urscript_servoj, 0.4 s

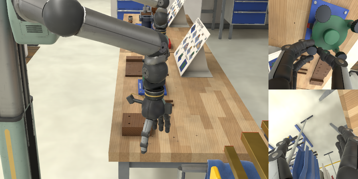R joints 104 66 -125 102 -66 2 61, 476 -413 191, 1 2 -100, 43 90 3, 122, tips 0 -71 144, 23 69 147, 0 69 147, -23 69 147. L joints 74 57 -87 75 -77 -6 118, 546 447 151, 0 0 -100, -98 -19 0, 21, tips 0 17 144, 23 -6 142, 0 -22 147, -23 -5 142. Torso joints 919. Base. Camera 415 -1407 806, 0 91 -41, 100 1 1
servoj([1.8214, 1.1433, -2.1730, 1.7873, -1.1595, 0.0349, 1.0618]) # right
rq_move(8) # right
set_thumb([0.000, -0.071, 0.144]) # right
set_index([0.023, 0.069, 0.147]) # right
set_middle([0.000, 0.069, 0.147]) # right
set_ring([-0.023, 0.069, 0.147]) # right
servoj([1.2918, 0.9989, -1.5231, 1.3137, -1.3486, -0.0997, 2.0598]) # left
rq_move(212) # left
set_thumb([0.000, 0.017, 0.144]) # left
set_index([0.023, -0.006, 0.142]) # left
set_middle([0.000, -0.022, 0.147]) # left
set_ring([-0.023, -0.005, 0.142]) # left
set_torso([0.919])
set_base([0.000, 0.000, 0.0000])

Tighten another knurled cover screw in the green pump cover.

servoj([1.8220, 1.1430, -2.1727, 1.7872, -1.1604, 0.0354, 1.0621]) # right
rq_move(7) # right
set_thumb([0.000, -0.070, 0.145]) # right
servoj([1.3750, 0.9948, -1.6530, 1.3132, -1.3035, -0.0429, 1.1814]) # left
rq_move(241) # left
set_thumb([0.000, 0.008, 0.140]) # left
set_index([0.023, -0.011, 0.144]) # left
set_middle([0.000, -0.010, 0.144]) # left
set_ring([-0.023, -0.009, 0.144]) # left
set_base([0.000, 0.000, -0.0004])
